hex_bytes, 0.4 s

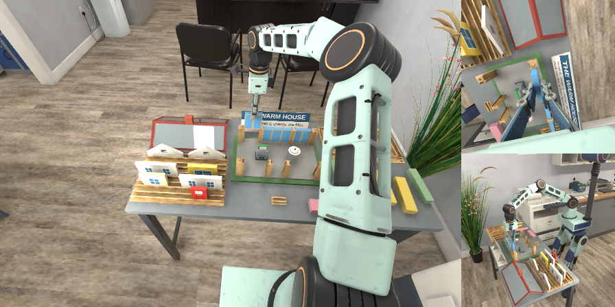R 90 563 653, 0 100 0, 7 0 100, 13. Base. Camera 730, 0 78 63, 100 0 0

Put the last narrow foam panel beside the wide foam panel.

7FD7FC83C800800800F28800800800
